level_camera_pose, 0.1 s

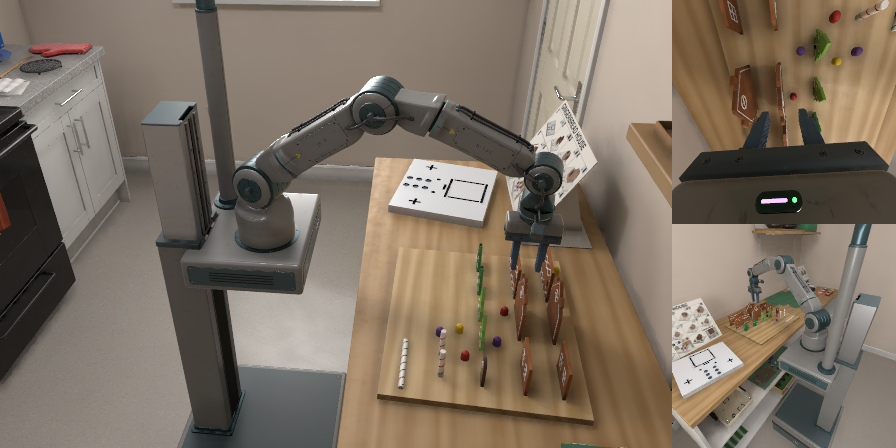R 401 803 1061, 0 100 1, -99 0 17, 40. Base. Camera 984, -1 55 84, 100 1 0
R600701515500600501401500517040 B500500500

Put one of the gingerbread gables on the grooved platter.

R600701514500600500401500516040
